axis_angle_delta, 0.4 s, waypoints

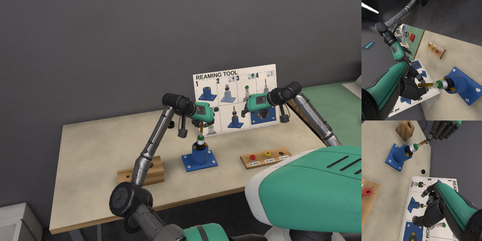R 651 -168 176, 40 -17 -90, 35 94 -2, 39, tips 15 9 124, 15 84 126, 7 44 74, -10 40 66, -21 39 59. L 600 69 209, 47 -8 -88, 12 99 -3, 1, tips 15 -35 124, 16 -56 126, 7 -45 63, -10 -43 56, -22 -41 51. Base. Camera -154 302 879, 76 -15 -64, -20 -98 0

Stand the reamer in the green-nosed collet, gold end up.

right position: 0.0 0.0 0.0; rotation: -0.78 -0.36 0.51 0.2; thumb: 0.0 0.0 0.0; index: 0.0 0.0 0.0; middle: 0.0 0.0 0.0; ring: 0.0 0.0 0.0; little: 0.0 0.0 0.0
left position: 0.0 0.0 -1.0; gripper: 0.0; thumb: 0.1 -1.2 -0.4; index: 0.2 1.2 -0.4; middle: 0.0 0.0 0.0; ring: 0.0 0.0 0.0; little: 0.0 0.0 0.0
base: 0.0 0.0 0.0
